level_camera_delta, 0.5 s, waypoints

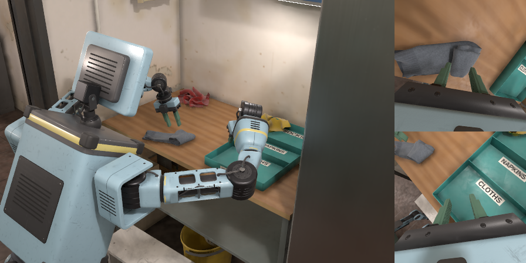R 159 830 1485, -16 83 54, 96 1 27, 43. L -107 884 1727, 29 96 -3, 87 -27 -41, 44. Base. Camera 969, 0 47 88, 100 0 0

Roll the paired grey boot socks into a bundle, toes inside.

R500500500 L521493488519504528518 B500500500
